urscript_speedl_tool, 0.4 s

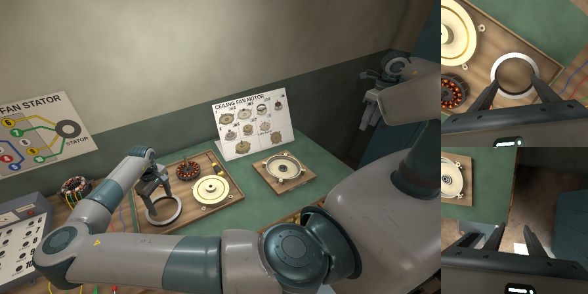R 590 552 758, 0 100 0, 90 0 43, 52. L -301 714 527, 0 100 0, -42 0 -91, 90. Base. Camera 775, -5 63 77, 100 8 0

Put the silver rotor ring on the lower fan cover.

speedl(in_tool([0.000, 0.000, 0.000, 0.00, 0.00, 0.00]), a=5) # right
rq_move(152) # right
speedl(in_tool([-0.001, 0.003, 0.082, 0.00, -0.02, 0.00]), a=5) # left
rq_move(76) # left
set_base([0.000, 0.000, 0.000])
